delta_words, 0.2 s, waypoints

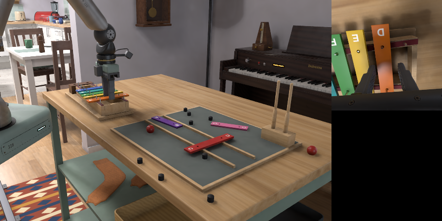R -215 313 1098, 0 100 0, 55 0 -83, 41. Base. Camera 1186, 0 32 95, 100 0 0

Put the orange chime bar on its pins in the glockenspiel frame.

R right 7 up 17 near 15 cw 4 tipleft 1 open 1 B500500500
